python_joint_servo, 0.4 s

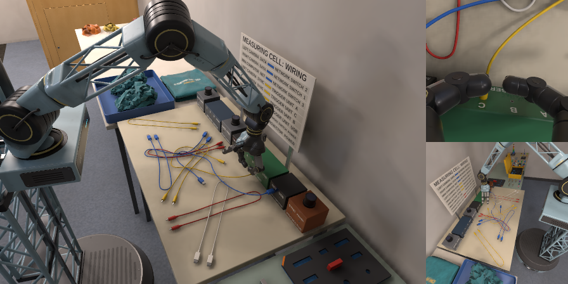R joints 15 55 23 92 -30 44 -86, 767 -3 66, -7 -3 -100, -33 94 0, 12, tips 0 -19 158, 30 125 157, 0 17 160, -30 123 158. Torso joints 605. Base. Camera 413 -843 909, 19 76 -62, 97 -23 1
arm.servo_j([0.269, 0.966, 0.403, 1.602, -0.531, 0.762, -1.509])
arm.gripper.move(0.012)
arm.move_thumb(0.000, -0.019, 0.158)
arm.move_index(0.030, 0.125, 0.157)
arm.move_middle(0.000, 0.017, 0.160)
arm.move_ring(-0.030, 0.123, 0.158)
torso.move(0.605)
base.move(0.000, 0.000, 0.000)

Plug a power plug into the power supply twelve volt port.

arm.servo_j([0.167, 0.896, 0.424, 1.711, -0.541, 0.696, -1.431])
arm.gripper.move(0.030)
arm.move_thumb(0.000, -0.028, 0.158)
arm.move_middle(0.000, 0.027, 0.160)
arm.move_ring(-0.030, 0.125, 0.157)
